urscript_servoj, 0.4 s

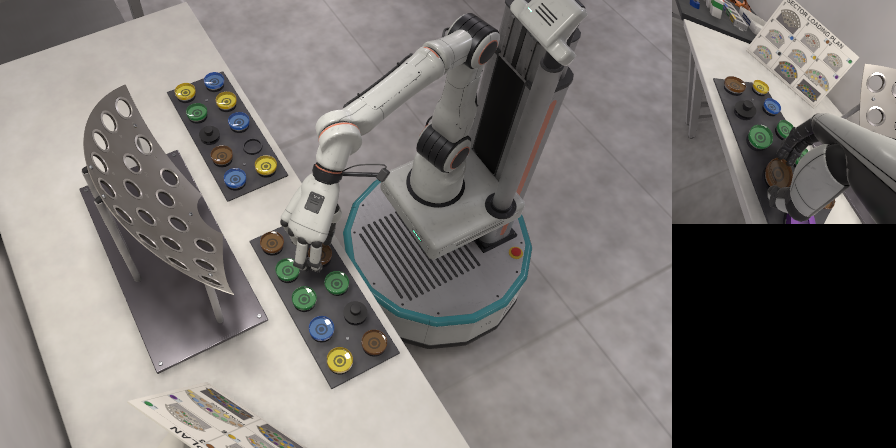R joints -14 -10 106 1 59 -44, 536 187 889, 1 0 -100, 82 57 1, 46, tips 21 33 176, 34 100 178, 8 100 177, -15 60 80, -31 59 73. Torso joints 203. Base. Camera 887 903 2254, -26 -47 -84, -88 48 0
servoj([-0.2393, -0.1803, 1.8447, 0.0156, 1.0252, -0.7633])
rq_move(169)
set_thumb([0.021, 0.033, 0.176])
set_index([0.034, 0.100, 0.178])
set_middle([0.008, 0.100, 0.177])
set_ring([-0.015, 0.060, 0.080])
set_little([-0.031, 0.059, 0.073])
set_torso([0.203])
set_base([0.000, 0.000, 0.0000])

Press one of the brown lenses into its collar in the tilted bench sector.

servoj([-0.1961, -0.2074, 1.7676, 0.1256, 1.0102, -0.8636])
rq_move(197)
set_thumb([0.025, 0.069, 0.165])
set_index([0.032, 0.082, 0.173])
set_middle([0.008, 0.083, 0.171])
set_ring([-0.014, 0.062, 0.079])
set_little([-0.030, 0.058, 0.073])
